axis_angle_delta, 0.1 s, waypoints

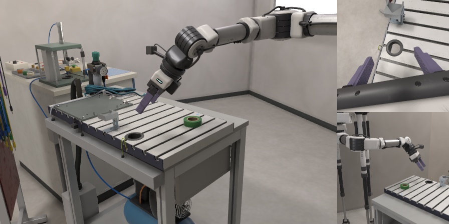R 392 637 903, 20 57 -80, 94 -33 0, 86. Camera -428 572 1172, 94 0 -34, -1 -100 -3

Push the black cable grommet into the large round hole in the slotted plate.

position: -0.1 -0.3 0.2; rotation: -0.89 0.28 -0.36 0.4; gripper: 9.0
